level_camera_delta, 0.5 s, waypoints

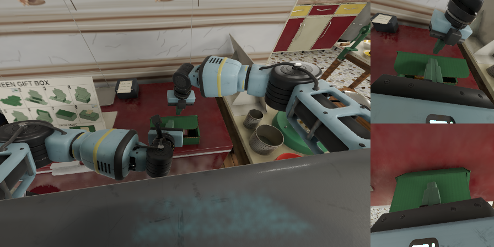R -34 491 453, -16 98 8, 98 14 16, 0. L -58 437 341, 6 40 91, 100 0 -6, 0. Base. Head -8 52. Camera 609, 0 79 61, 100 0 0

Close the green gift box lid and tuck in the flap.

R501503495501500500500 L504526493500500499500 B500500500
